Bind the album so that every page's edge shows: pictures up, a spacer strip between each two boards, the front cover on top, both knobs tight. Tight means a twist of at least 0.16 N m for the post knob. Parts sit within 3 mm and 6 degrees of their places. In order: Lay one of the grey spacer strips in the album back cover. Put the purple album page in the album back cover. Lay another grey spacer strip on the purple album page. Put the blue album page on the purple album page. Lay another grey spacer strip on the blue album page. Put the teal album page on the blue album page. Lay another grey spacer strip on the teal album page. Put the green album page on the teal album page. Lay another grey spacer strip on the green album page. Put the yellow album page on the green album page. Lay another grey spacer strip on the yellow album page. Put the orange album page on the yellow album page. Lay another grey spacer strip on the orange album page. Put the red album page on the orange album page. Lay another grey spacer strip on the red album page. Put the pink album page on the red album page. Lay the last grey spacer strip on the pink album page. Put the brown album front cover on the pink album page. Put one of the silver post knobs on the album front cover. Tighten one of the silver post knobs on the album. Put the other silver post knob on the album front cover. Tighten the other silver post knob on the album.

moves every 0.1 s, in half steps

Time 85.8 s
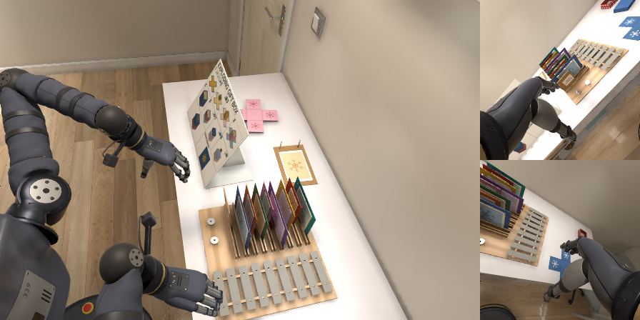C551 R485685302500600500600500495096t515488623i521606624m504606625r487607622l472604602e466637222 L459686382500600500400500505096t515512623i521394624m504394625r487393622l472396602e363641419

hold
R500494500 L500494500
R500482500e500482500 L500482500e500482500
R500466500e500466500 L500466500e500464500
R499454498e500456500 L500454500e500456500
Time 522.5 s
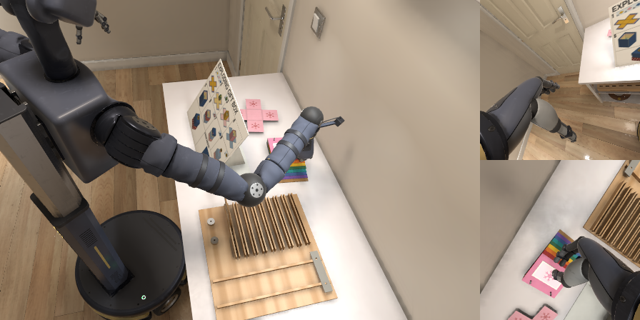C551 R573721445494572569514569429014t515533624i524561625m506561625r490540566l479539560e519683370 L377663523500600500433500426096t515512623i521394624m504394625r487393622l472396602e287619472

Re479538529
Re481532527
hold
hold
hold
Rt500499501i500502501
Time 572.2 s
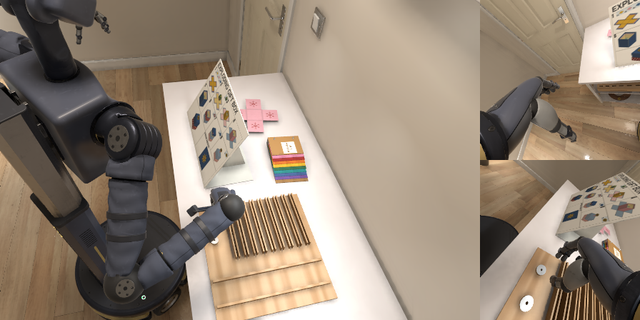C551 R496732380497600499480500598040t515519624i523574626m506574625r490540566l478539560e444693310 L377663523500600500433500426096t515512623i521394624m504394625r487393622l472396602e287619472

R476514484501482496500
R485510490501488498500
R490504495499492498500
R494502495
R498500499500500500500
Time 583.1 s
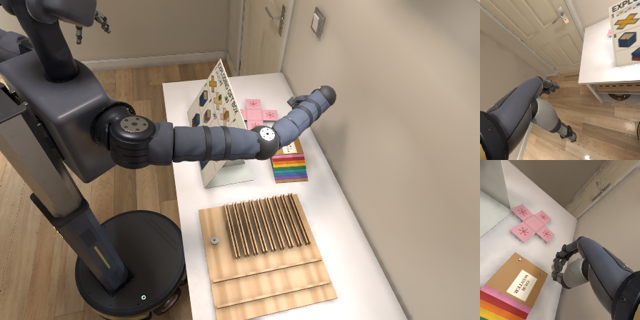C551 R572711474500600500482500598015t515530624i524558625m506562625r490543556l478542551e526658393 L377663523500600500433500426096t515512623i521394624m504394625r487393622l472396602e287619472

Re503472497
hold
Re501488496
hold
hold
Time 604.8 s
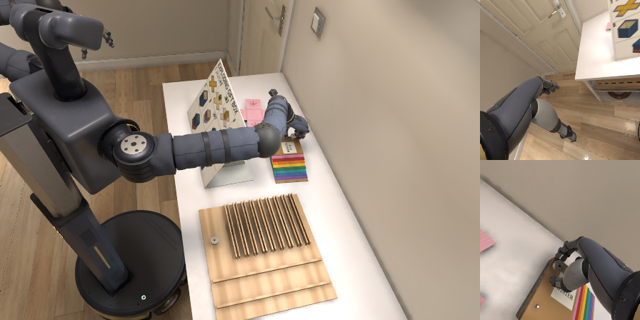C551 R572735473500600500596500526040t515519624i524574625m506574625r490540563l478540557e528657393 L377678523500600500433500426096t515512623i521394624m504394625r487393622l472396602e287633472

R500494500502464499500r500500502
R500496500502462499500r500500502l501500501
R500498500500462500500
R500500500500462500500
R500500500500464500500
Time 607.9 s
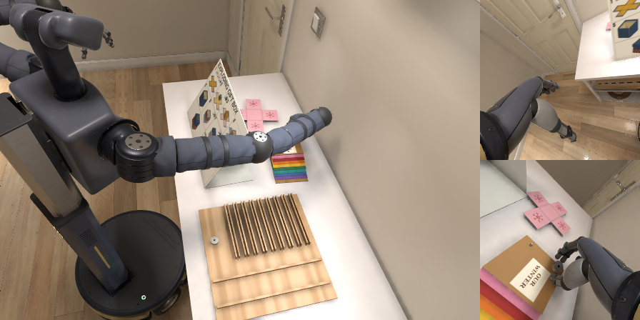C551 R572734473500600500468500595032t515524625i523571626m506570625r490540566l479540559e524673401 L377678523500600500433500426096t515512623i521394624m504394625r487393622l472396602e287633472

Rt500505500i500493500m500495500
Rt500505500i500493500m500495500
Rt500505500i500494500m500495500
Rt500505500i500493500m500495500
Rt500501499i500498499m500499499
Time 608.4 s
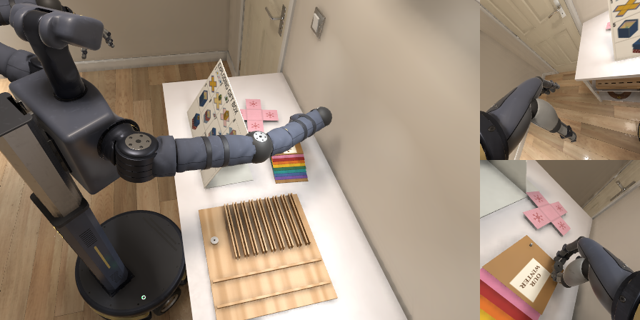C551 R572734473500600500468500595020t515529625i524563626m506565626r490540566l479540559e524673401 L377678523500600500433500426096t515512623i521394624m504394625r487393622l472396602e287633472

Rt500505498i499497498m500498498
Rt501510497i499495498m500496498r500500497l500500498
R500500500500502500500t501512497i499494498m500494498
R500500500499516498500r500500497l501500497
R500502500499530498500r500500497e517488445
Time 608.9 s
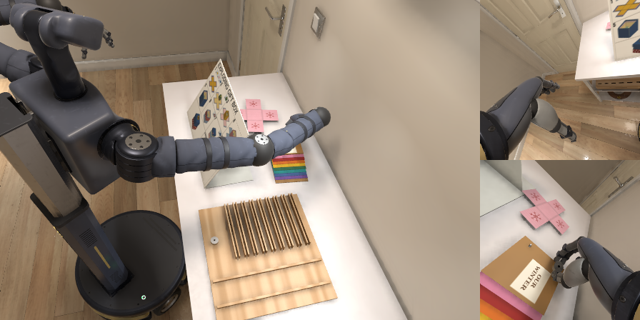C551 R572734473500600499476501597018t515530624i524562625m506564625r490540563l479540556e525673398 L377678523500600500433500426096t515512623i521394624m504394625r487393622l472396602e287633472

R499504498500536500500l501500498
R501506498501538502500r500500497l500500498
R502506499500538500500
R500504500500538500500r500501497l500500498
R499504498500538500500
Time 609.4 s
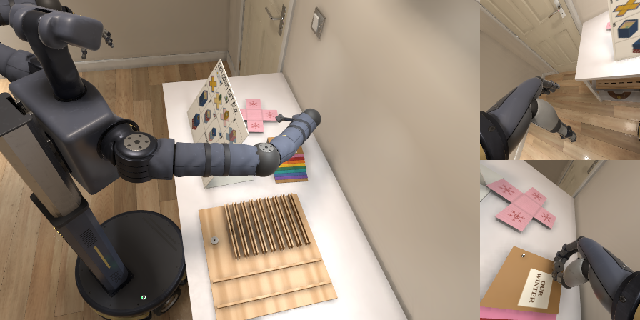C551 R572734473500600500510500599018t515531624i524562625m506564625r490540559l479540553e528669386 L377678523500600500433500426096t515512623i521394624m504394625r487393622l472396602e287633472

R500504500500538500500t502511497r500501498l500501498e504474478
R500504500500536500500 Le499506502
R499504498500536500500
R499504498500538500500r500501499l500501499
R500504500500538500500
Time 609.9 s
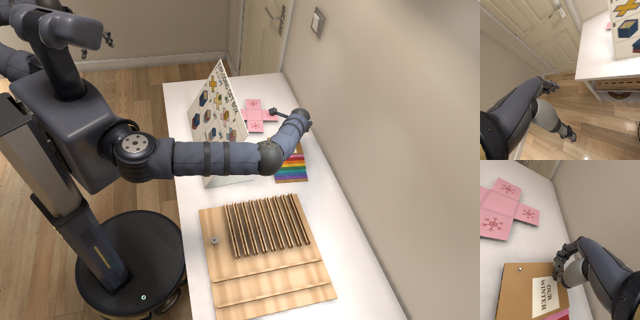C551 R572735473500600501543499590018t515531624i524562625m506565625r490542557l478541552e529663382 L377678523500600500433500426096t515512623i521394624m504394625r487393622l472396602e287634472

R500504500498538501500e501468510
R499504498498538501500t503510497r499501499
R500504500498538501500
R500504500498538501500
R499504498498538499500
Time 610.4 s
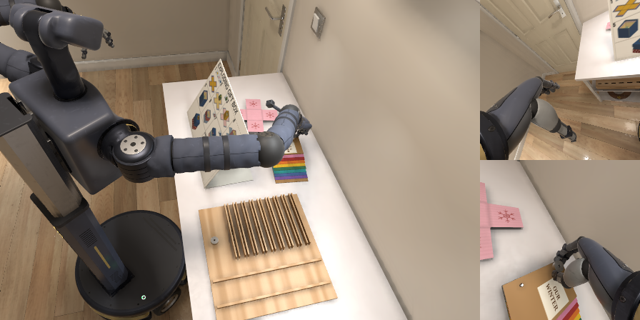C551 R572735473500600500571500570018t515531624i524563625m506565625r489542556l478542551e529656385 L377678523500600500433500426096t515512623i521394624m504394625r487393622l472396602e287634472

R499504498499536498500
R500504500500522500500
R502502499498508501500
hold
hold
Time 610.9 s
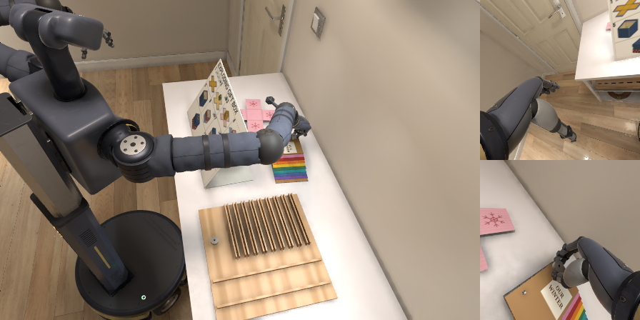C551 R572735473500600500580500560018t516531624i524563625m506564625r489542556l478542551e529656387 L377678523500600500433500426096t515512623i521394624m504394625r487393622l472396602e287634472

hold
R501502498500514500500e499494511
R501502498500530500500
R500502500498536501500
R500502500498534501500
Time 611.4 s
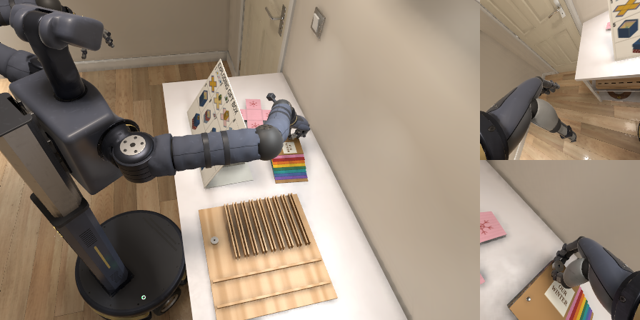C551 R572735473500600500590500543018t516531624i524563625m506564625r489542556l478542551e528655390 L377678523500600500433500426096t515512623i521394624m504394625r487393622l472396602e287634472

R500502500500534500500
R500502500500534500500
R500502500498534501500
R500502500498534501500e491496534
R500502500500536500500 Le500500500
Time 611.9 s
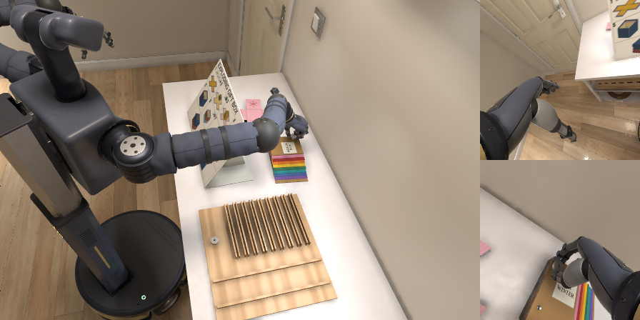C551 R572735473500600500599500512018t516531624i524563625m506564625r489542556l478542551e527655396 L377678523500600500433500426096t515512623i521394624m504394625r487393622l472396602e287635472

R500502500500536500500
R500502500498534501500
R500502500498532501500
R500502500498520501500
Rt500510497
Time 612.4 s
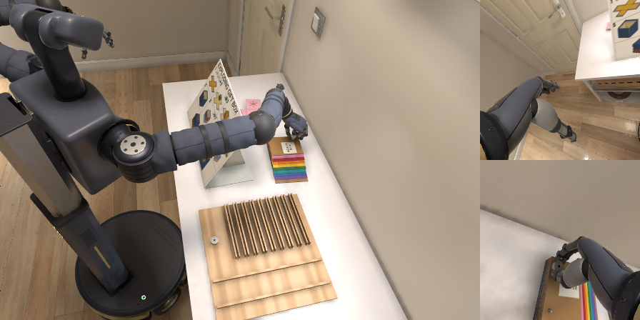C551 R572735473500600500599500487018t516531624i524563625m506564625r489542556l478542551e525656404 L377678523500600500433500426096t515512623i521394624m504394625r487393622l472396602e287634472

R499502498
R499502498500500500500
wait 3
Rt500508498i499495499m500496498
Rt500503500i500498500m500499500
Rt500499500i500501500m500501500
Rt500498500i500502500m500502500
Rt500497500i500503500m500503500
Rt500496500i500504500m500504500
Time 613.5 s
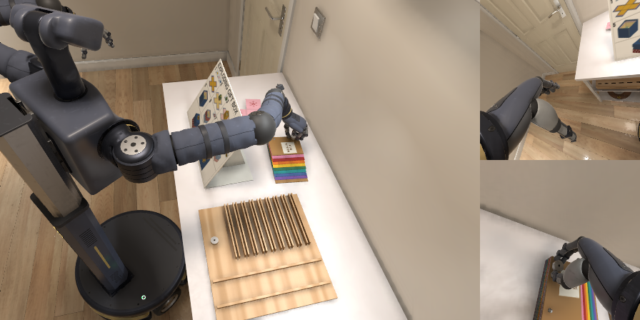C551 R572735473500600500599500487023t516528624i524565625m506567625r489542556l478542551e525656404 L377678523500600500433500426096t515512623i521394624m504394625r487393622l472396602e287634472

Rt500492500i499509500m500507500r500500503l500499501
Rt500492500m500506500r500499504l501498505
Rr500498507l500499504
Rr500500504l500499503
R502500499500498500500m500501500r500501503l500500502
